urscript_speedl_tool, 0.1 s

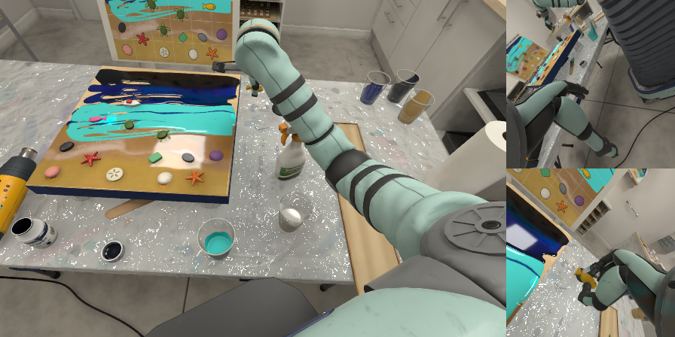R 30 409 523, 1 100 5, 22 -5 97, 6, tips 15 25 90, 15 51 91, 5 36 58. L -562 511 -92, 6 100 -5, -66 0 -75, 81, tips 13 16 100, 18 -95 101, 3 -95 102. Base. Head -25 50. Camera 611, 4 83 56, 100 -5 0

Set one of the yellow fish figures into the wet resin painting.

speedl(in_tool([0.079, -0.050, 0.022, -0.01, -0.01, -0.20]), a=5) # right
rq_move(244) # right
set_thumb([0.000, 0.000, 0.000]) # right
set_index([0.000, 0.000, 0.000]) # right
set_middle([0.000, 0.000, 0.000]) # right
speedl(in_tool([0.000, 0.000, 0.000, 0.00, 0.00, 0.00]), a=5) # left
rq_move(0) # left
set_thumb([0.000, 0.000, 0.000]) # left
set_index([0.000, 0.000, 0.000]) # left
set_middle([0.000, 0.000, 0.000]) # left
set_base([0.000, 0.000, 0.00])
set_head([0.00, 0.00])
